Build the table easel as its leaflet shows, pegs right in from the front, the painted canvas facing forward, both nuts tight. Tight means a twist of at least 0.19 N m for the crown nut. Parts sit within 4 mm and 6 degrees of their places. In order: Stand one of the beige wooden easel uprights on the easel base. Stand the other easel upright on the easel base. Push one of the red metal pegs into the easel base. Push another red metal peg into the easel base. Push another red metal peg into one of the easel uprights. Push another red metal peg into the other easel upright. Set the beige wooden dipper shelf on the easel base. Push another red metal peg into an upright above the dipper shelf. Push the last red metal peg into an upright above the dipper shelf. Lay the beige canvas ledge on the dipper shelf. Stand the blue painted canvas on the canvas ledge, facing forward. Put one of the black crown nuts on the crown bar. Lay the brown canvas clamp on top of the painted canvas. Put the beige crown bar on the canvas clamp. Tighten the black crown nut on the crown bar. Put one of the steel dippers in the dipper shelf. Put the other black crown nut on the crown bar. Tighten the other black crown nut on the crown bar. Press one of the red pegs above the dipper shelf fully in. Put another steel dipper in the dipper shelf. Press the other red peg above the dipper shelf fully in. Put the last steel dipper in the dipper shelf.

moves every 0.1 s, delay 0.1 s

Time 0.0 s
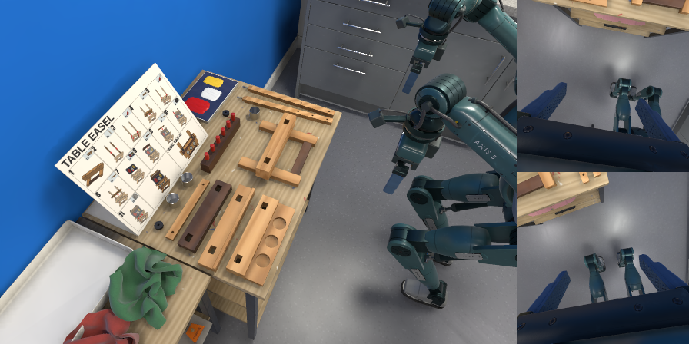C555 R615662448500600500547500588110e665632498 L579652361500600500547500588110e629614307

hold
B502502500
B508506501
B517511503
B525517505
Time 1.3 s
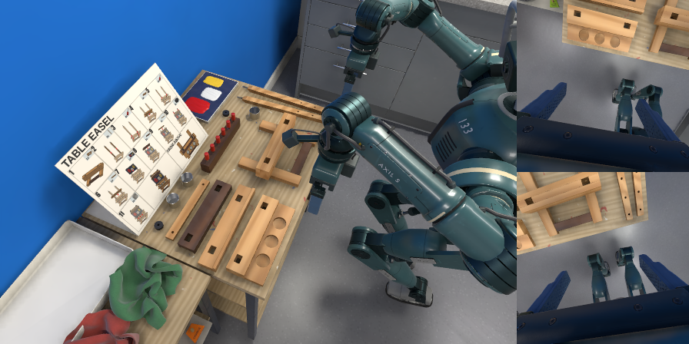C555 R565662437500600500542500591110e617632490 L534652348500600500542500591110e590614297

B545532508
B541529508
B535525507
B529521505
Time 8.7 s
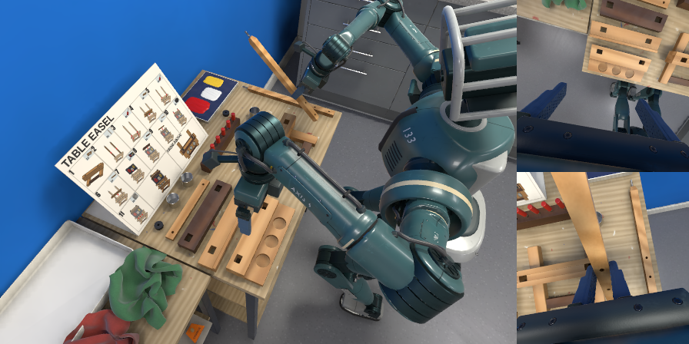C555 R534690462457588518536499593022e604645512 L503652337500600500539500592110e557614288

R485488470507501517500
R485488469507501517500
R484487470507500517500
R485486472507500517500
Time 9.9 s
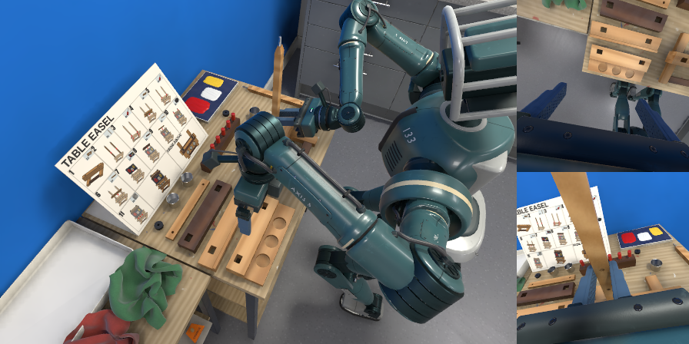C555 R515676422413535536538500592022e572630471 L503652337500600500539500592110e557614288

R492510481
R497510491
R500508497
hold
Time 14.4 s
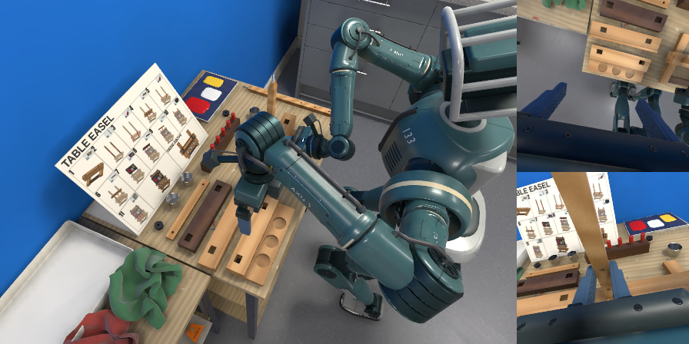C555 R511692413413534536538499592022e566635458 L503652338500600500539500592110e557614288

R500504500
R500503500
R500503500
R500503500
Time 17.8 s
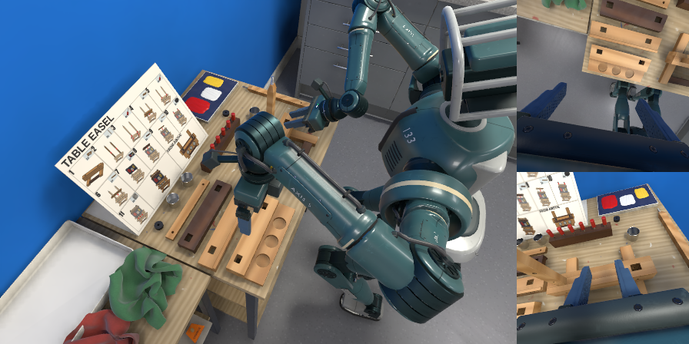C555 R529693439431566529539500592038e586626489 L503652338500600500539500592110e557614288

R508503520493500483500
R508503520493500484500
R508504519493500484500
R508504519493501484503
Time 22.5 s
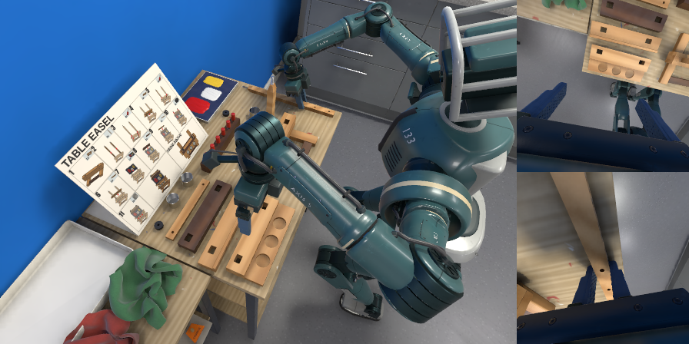C555 R548727489531594486541501591022e601653512 L503652338500600500539500592110e557614288

R500481500501500501500
R500474501501500502500
R500472499502500505500
R500473498504500508500
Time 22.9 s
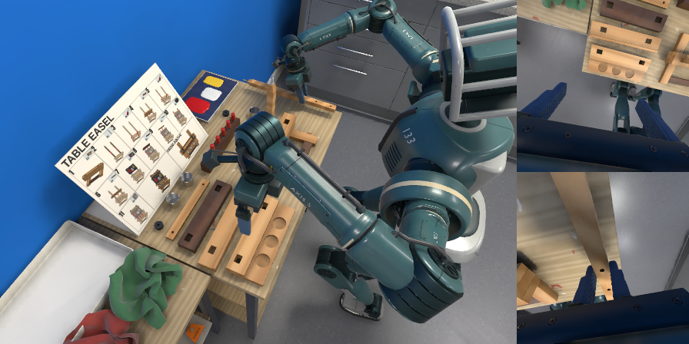C555 R548719489529595487541501591022e603650512 L503652338500600500539500592110e557614288

R499475497505499512500
R498477497506499515500
R497477497507500516500
R497477497507500516500
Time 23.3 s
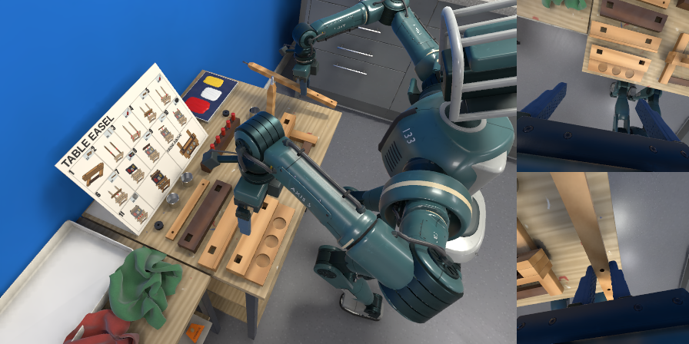C555 R547708488510599495540500592022e611645515 L503652338500600500539500592110e557614288

R497477497507500516500e522489504
R497477497507500516500e521490503
R498477496507500516500e520493503
R498477495506499516500e519496502
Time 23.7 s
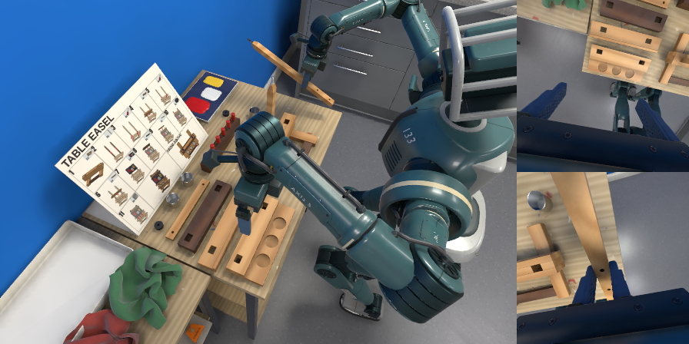C555 R546697486482598507540500592022e623640517 L503652337500600500539500592110e557614288

R497477495506499516500
R495478494507500516500
R493481491507500516500
R491485487507500516500
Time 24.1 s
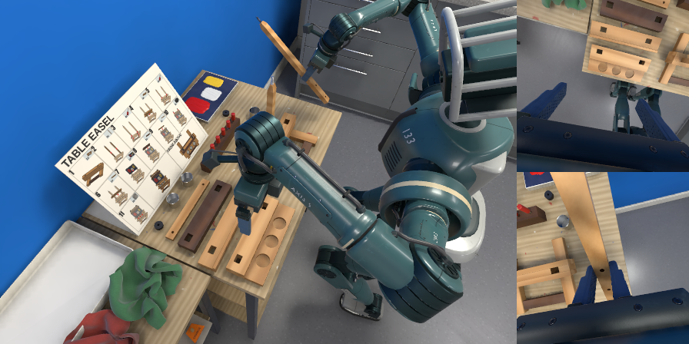C555 R545689484462591515539501592022e628639517 L503652338500600500539500592110e557615288

R489487484507500516500
R488488482507500516500
R489490481507500516500
R489490481507499516500
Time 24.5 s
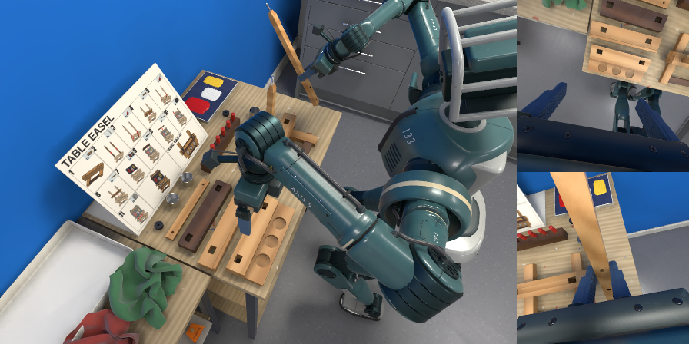C555 R540683477441577525539500592022e626638516 L503652337500600500539500592110e557614288

R489489481507499516500e483491494
R490489481507500516500e480490492
R490489481507500516500
R490489481507499516500
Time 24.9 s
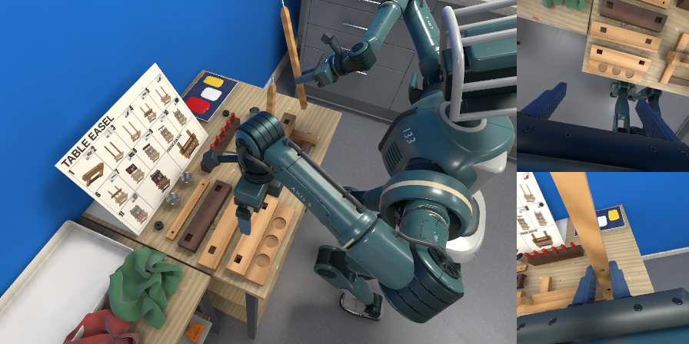C555 R535679469425558531539500592022e619634514 L503652337500600500539500592110e557614288

R490489480507499515500
R490490480506500513500
R490495480504500510500
R491500481502500506500
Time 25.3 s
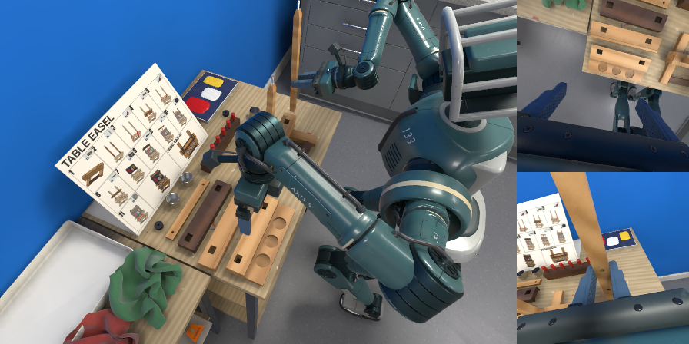C555 R531674460414538535538499593022e607632508 L503652337500600500539500592110e557614288

R494506486501500503500
R497510491
R499513496
R500512499
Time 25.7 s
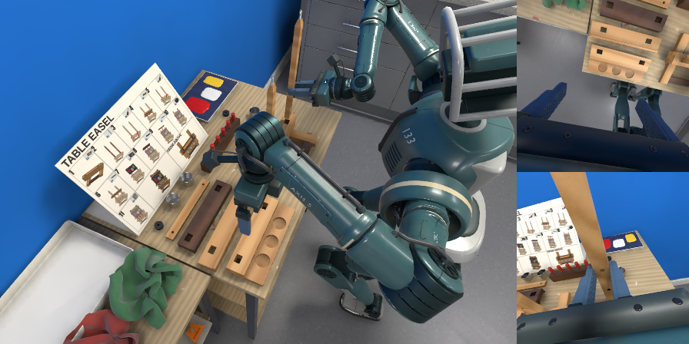C555 R529677454413534536538500593022e597633503 L503652337500600500539500592110e557614288

R500509499
R500507499
R500503500
hold
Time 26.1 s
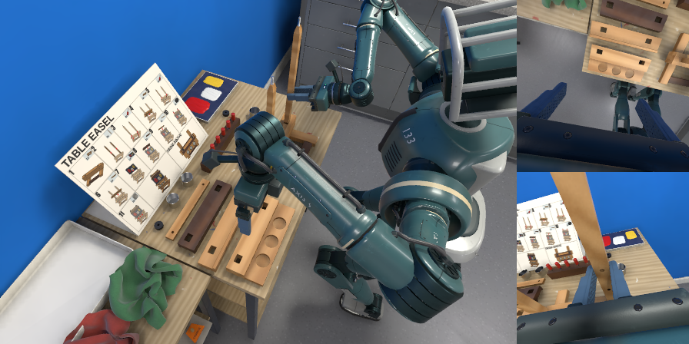C555 R529681454413534536538500593022e594635502 L503652337500600500539500592110e557614288

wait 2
R500500500
R500502500
R500503500
R500504500
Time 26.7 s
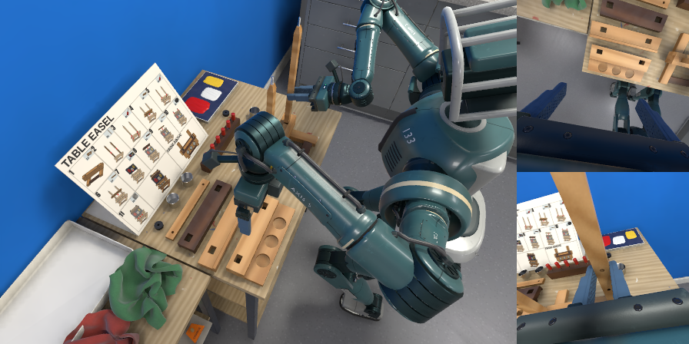C555 R529681454413534536538500593022e594636502 L503652337500600500539500592110e557614288

R500504500
R500504500
R500504500
R500504499
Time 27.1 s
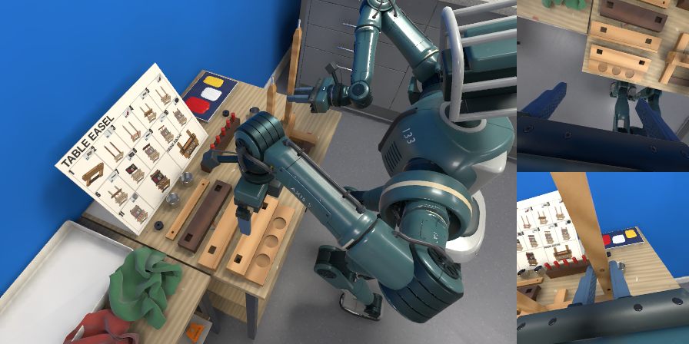C555 R529683454413534536538500592022e594636502 L503652338500600500539500592110e557614288

R500505499
R500506499
R500506499
R500506499
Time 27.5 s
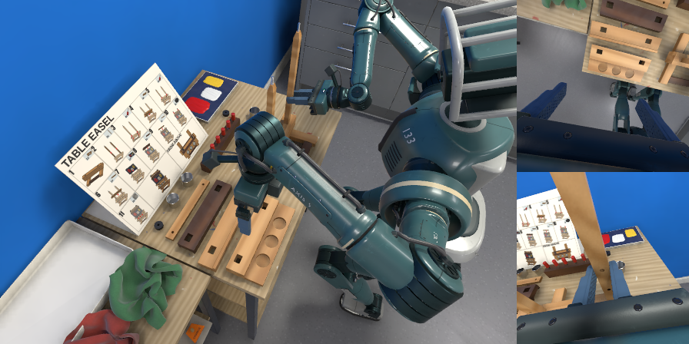C555 R529685454413533536538499592022e592638502 L503652338500600500539500592110e557614288

R500506499
R500506499
R500505499
R500505499
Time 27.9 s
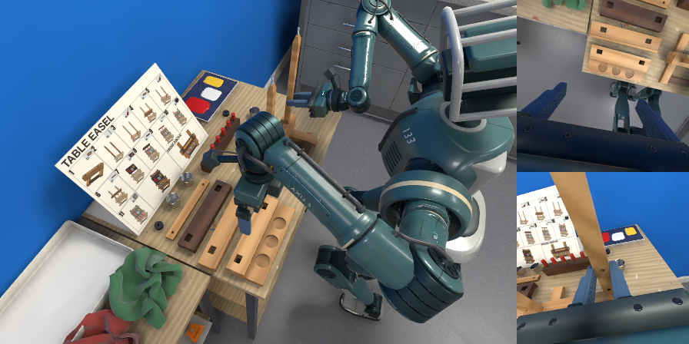C555 R529688454413533536538499592022e591639502 L503652338500600500539500592110e557614288

R501506500
R500507500
R500507500
R500505499
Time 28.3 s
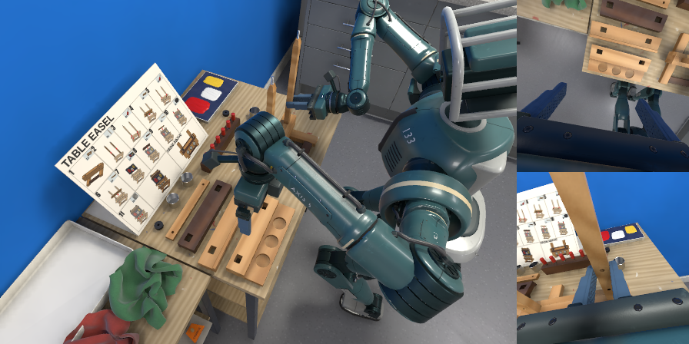C555 R529690454413534536538499593022e591641502 L503652338500600500539500592110e557614288

R500506499
R500507499
R500500500500500500500
R500497499500500499500
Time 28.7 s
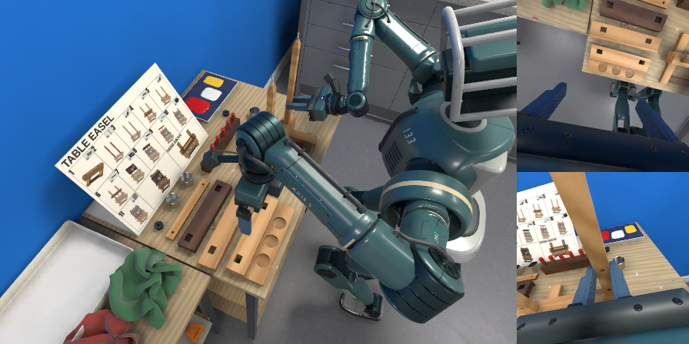C555 R529692454413533536538499592022e590642501 L503652337500600500539500592110e557614288

hold
R500498500
hold
hold
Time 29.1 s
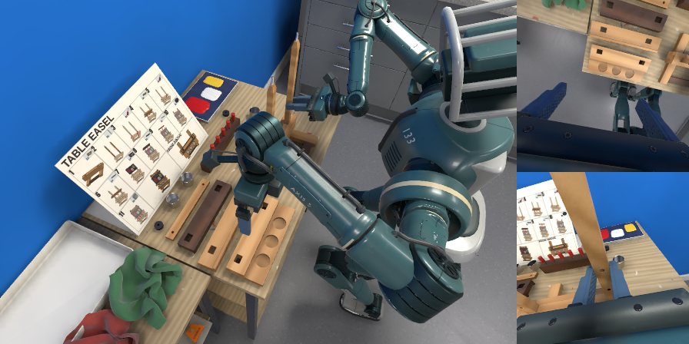C555 R529691454413534536538499592022e590641501 L503652338500600500539500592110e557614288

hold
R501500500
R501500500499500501500
R501501500
R501502500
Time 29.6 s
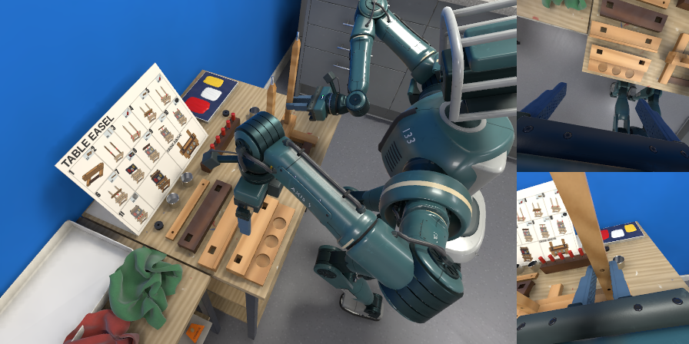C555 R529691454413534536538500592022e590642502 L503652338500600500539500592110e557614288

R500504500
R500504500
R500504500
R500504500
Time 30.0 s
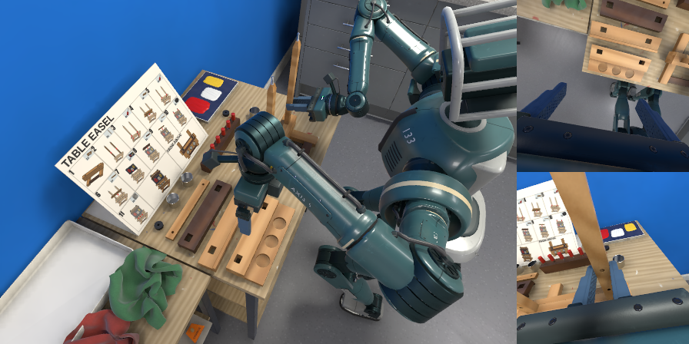C555 R529692454413534536538500592022e590643502 L503652338500600500539500592110e557614288

R500504500
R500503500
R500503500
hold
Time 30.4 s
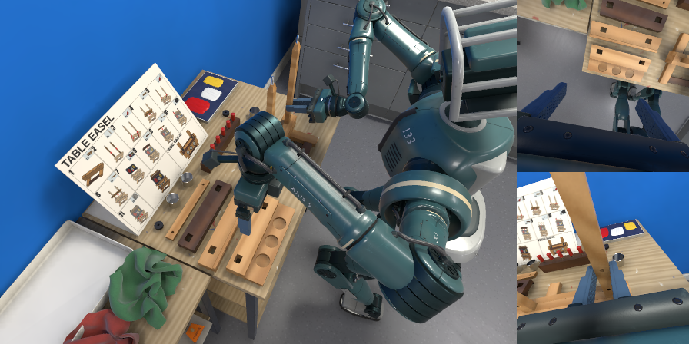C555 R529694454413534536538500592022e589643501 L503652338500600500539500592110e557614288

R500503500
R500504500
hold
hold
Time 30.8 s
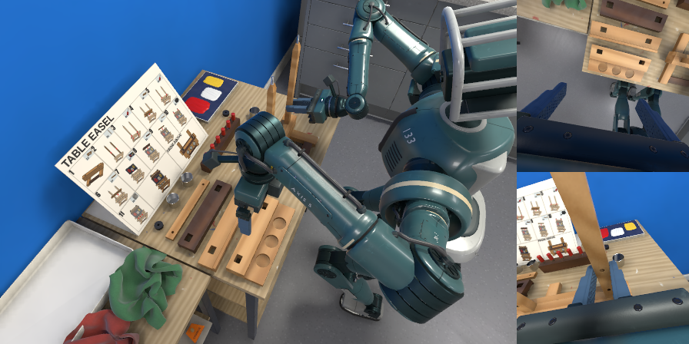C555 R529694454413533536538500592022e589644501 L503652337500600500539500592110e557614288

R500503500500499499516
R499501500
hold
R500498500
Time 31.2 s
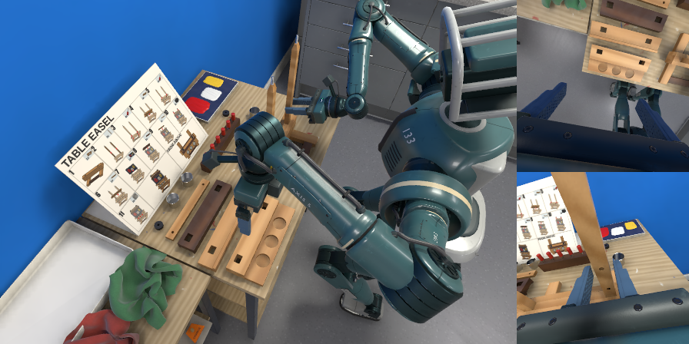C555 R529694454413534536538500593037e589644501 L503652338500600500539500592110e557614288

hold
hold
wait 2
R502499500499500498500
R504499499498501497500
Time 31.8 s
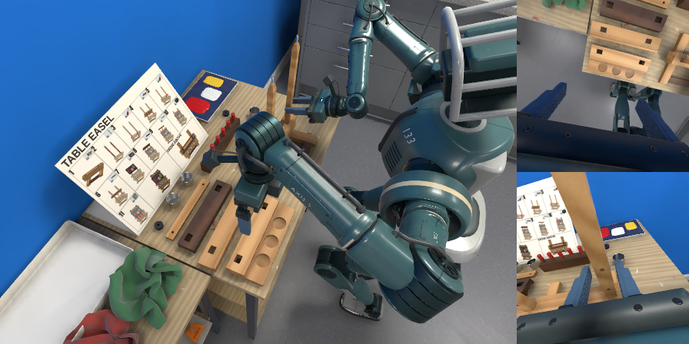C555 R529694454413534535538500593038e590643502 L503652337500600500539500592110e557614288

R507498497498501495500
R509497495497500492500
R511497495496500489500
R512498495495500488500
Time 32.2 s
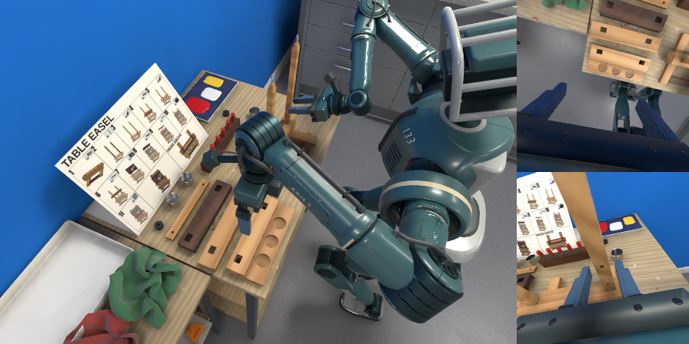C555 R532693453416542535538500592038e591641502 L503652337500600500539500592110e557614288

R512500495495500487500
R511501495495500487500
R508500496495500490500
R506500497497500493500
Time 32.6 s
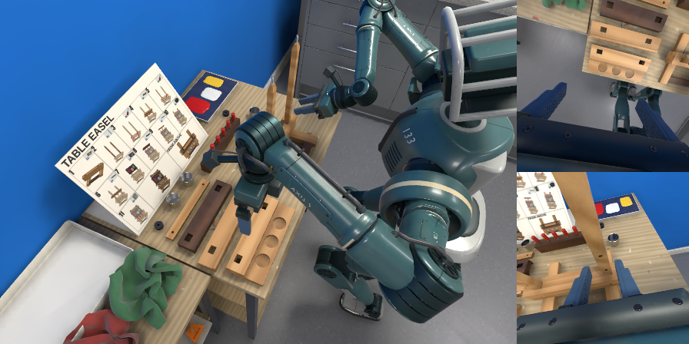C555 R537693451426559531538500592038e595638504 L503652337500600500539500592110e557614288

hold
R500500500499500499500
hold
R500500500
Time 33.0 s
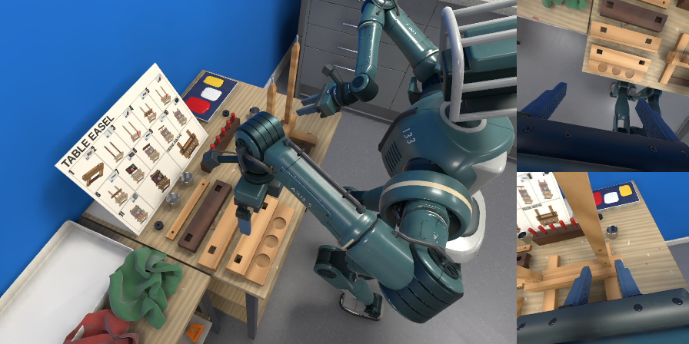C555 R538693450429565529538500592038e596637504 L503652337500600500539500592110e557614288

hold
R500497500e499496499 L500497500e500497500
R500492500e499490499 L500491500e500491500
R500485500e499485499 L500485500e500485500
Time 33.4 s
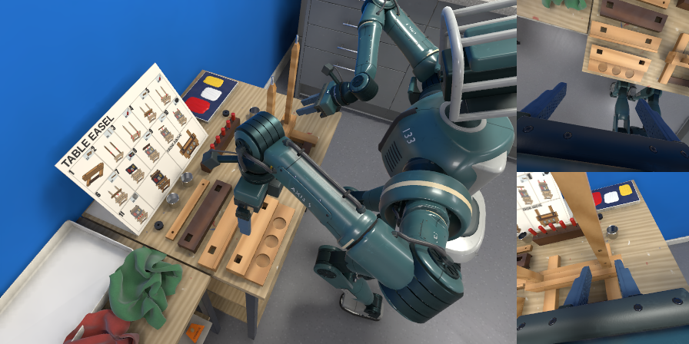C555 R538692450430565529538500592038e596637504 L503652337500600500539500592110e557614288

R500480500e500481500 L500480500e500480500
R500476500e501477500 L500476500e500477501
R500473500e502475500 L500473500e501476502
R500476500e501477500 L500475500e500478501
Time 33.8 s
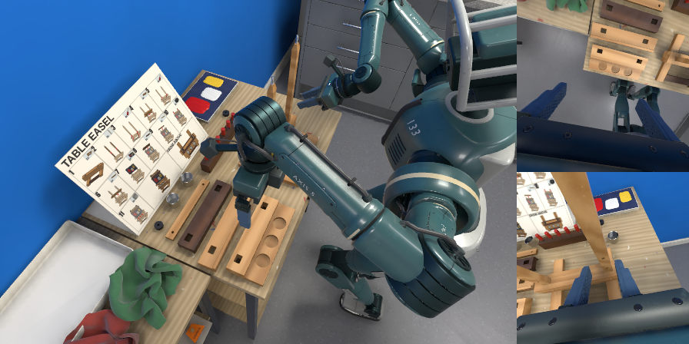C555 R538684450429565529538500592038e596628504 L503643337500600500539500592110e557606288

R500479500e500479500 L500479500e500479500
R500480500e499480500 L500481500e500480500
R500479500e500480500 L500479500e500480500
R500479500e500479500 L500479500e500480500
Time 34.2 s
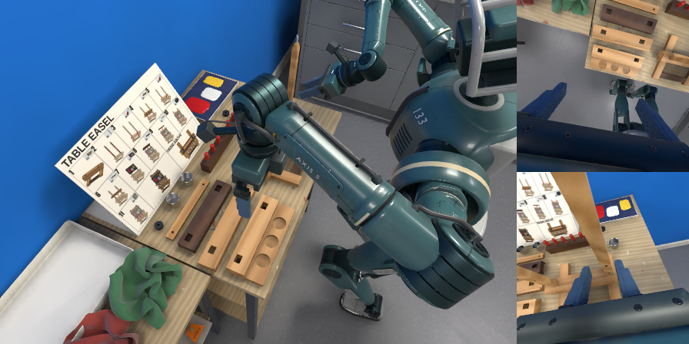C555 R538674450429565529538500592038e597619504 L503633337500600500539500592110e558596288

R500479500e500479500 L500479500e500479500
R500480500e499479500 L500480500e500479500
R500479500e499479500 L500479500e500479500
R500479500e499479500 L500479500e500479500
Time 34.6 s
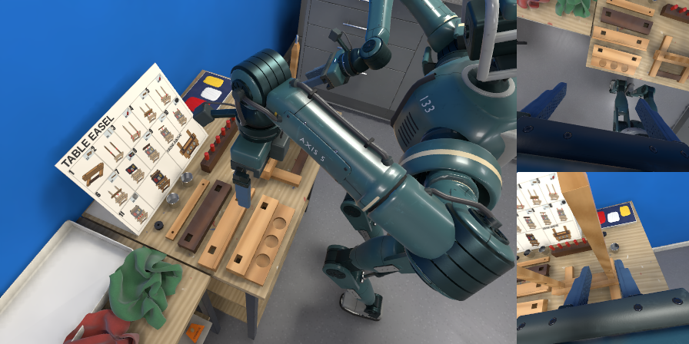C555 R538664450429565529538500592038e597609504 L503624337500600500539500592110e558587289

R500480500e499479500 L500480500e500479500
R500480500e499479500 L500480500e500479500
R500480500e499479499 L500480500e500479500
R500483500e498481499 L500483500e500481499
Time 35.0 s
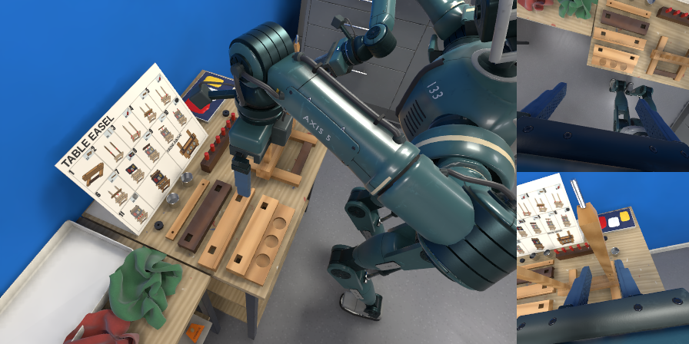C555 R538655450429565529538500592038e597600504 L503615337500600500539500592110e557578288

R500489500e498486500 L500489500e499486498
R500495500 L500495500
hold
hold
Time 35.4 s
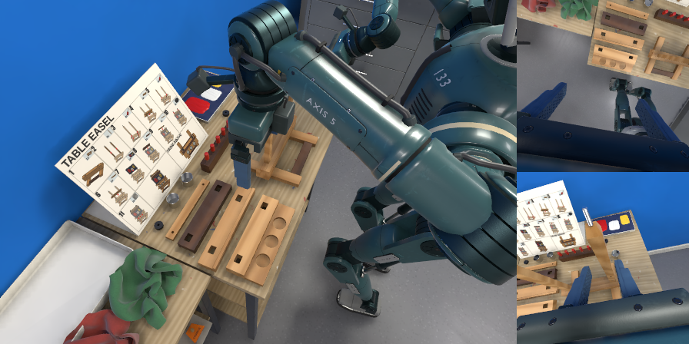C555 R538650450429565529538500592038e596594504 L503610337500600500539500592110e557572288

hold
hold
R503500506500500498500
R506501514499500496500
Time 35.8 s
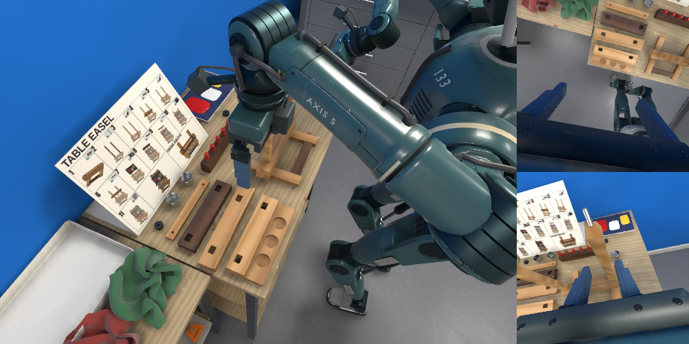C555 R538650450429565529538500592038e596594504 L503610338500600500539500592110e557572288

R510502525497499494500
R514503535497499493500
R513506542498497495500
R509509545499495498503
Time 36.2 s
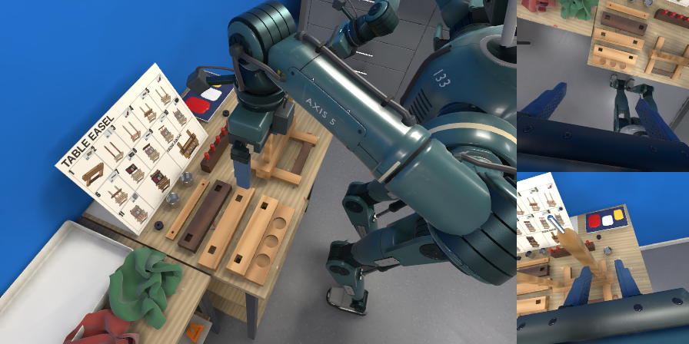C555 R543652463435572526537500593038e616599515 L503610338500600500539500592110e557572288

R505511547500493501500
R500513546501492503495
R493517543501491504500
R485519541501490505496
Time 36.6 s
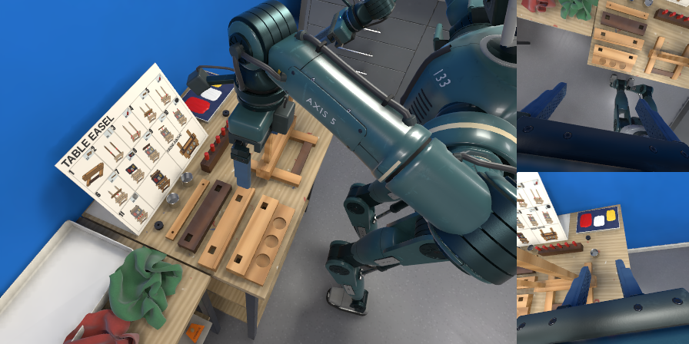C555 R544656480432571519528501596037e636608520 L503610338500600500539500592110e557572288

R480521539501490505500
R478522538501490505500
R477522538501490506500e501503500
R477522537501490506497
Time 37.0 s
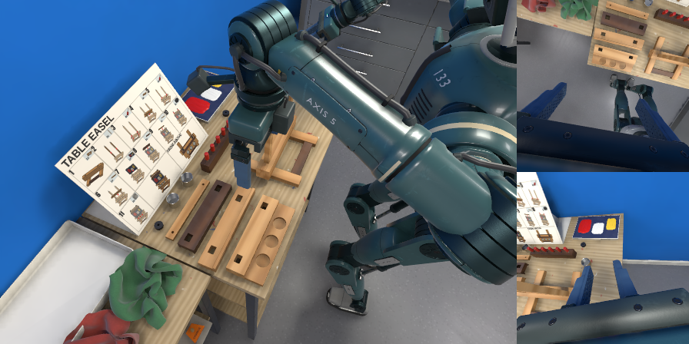C555 R537665498425566509513501599033e646615521 L503610337500600500539500592110e557572288

R477521534501491505500
R479521530500492504500
R484515522500494504500
R490509514500496503500
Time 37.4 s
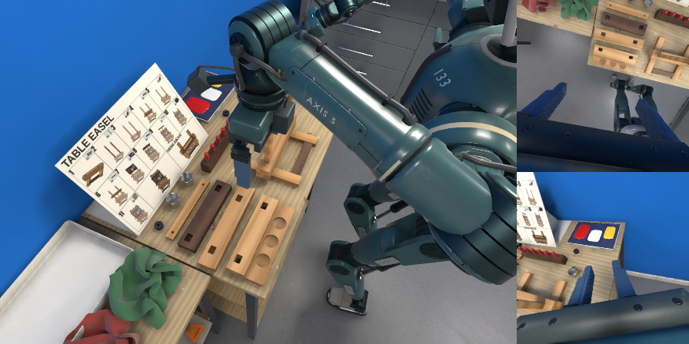C555 R526676514419559498498501600030e639614521 L503610338500600500539500592110e557572288

R495503506
hold
R500500500
hold
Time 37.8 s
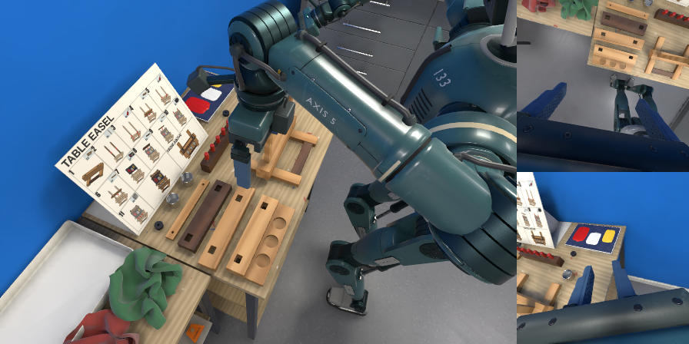C555 R525677516418558496496500600030e637613521 L503610338500600500539500592110e557572288

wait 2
R498499498498501501500
R497498497495502501500
R495496495492503501500
R493493494490504501500
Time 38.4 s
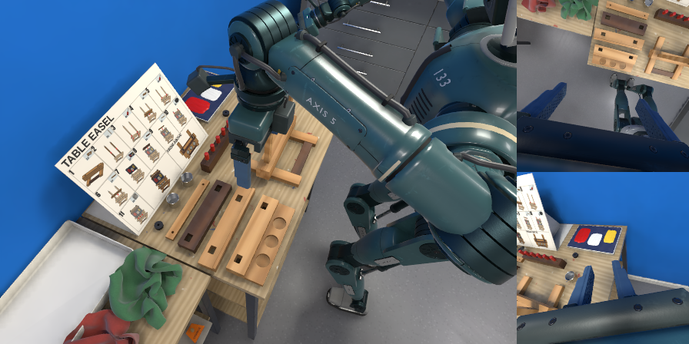C555 R524676516418557495498505600030e637613521 L503610338500600500539500592110e557572288

R491493492487506502500
R490491491484507502500
R489490490481507502500
R487487489479508503500
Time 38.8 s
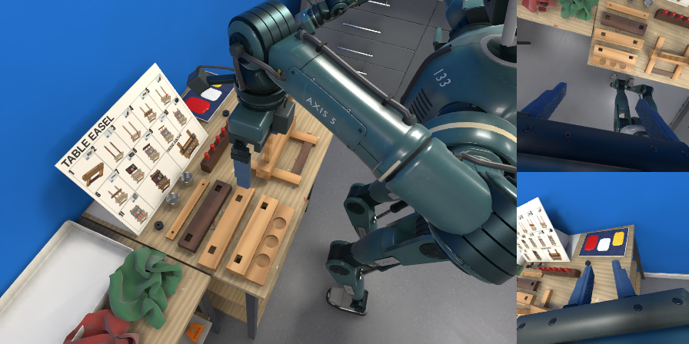C555 R519672511415552490508530595030e634613521 L503610338500600500539500592110e557572288

R485485488477510503500
R484484488474511503500
R483483488471511503500
R482481487469511502500e489501499 Le500500501
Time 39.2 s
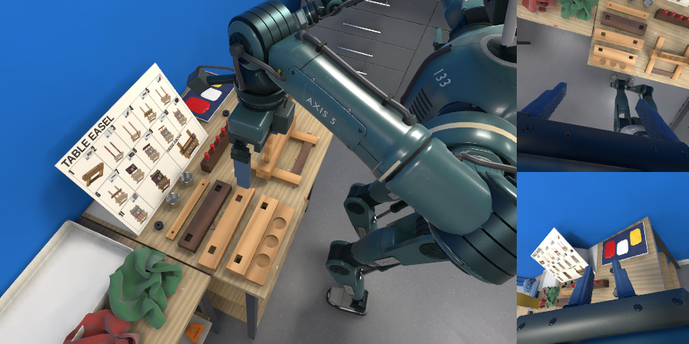C555 R513666507412545486518560578030e631613521 L503610337500600500539500592110e557572288

R481479487467512502500e488499499
R480477488465513503500e488500499
R480478489463513502500 Le500499500
R480478491461513501500e487503499
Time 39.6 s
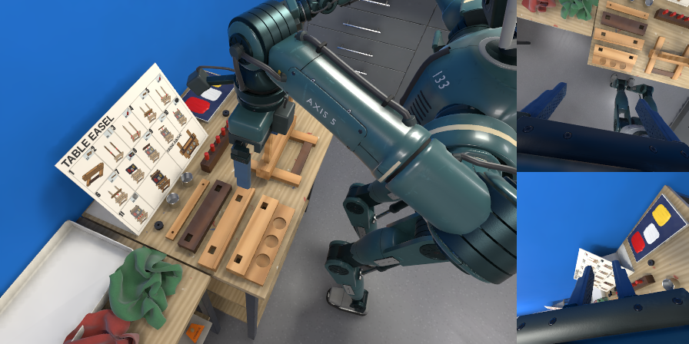C555 R505657502408534482526590534030e627613520 L503610337500600500539500592110e557573288

R480478492459514501500e487505498
R480480493457514500500e488506498
R480479494455514500500e486504497
R481481495454514499500e486504497
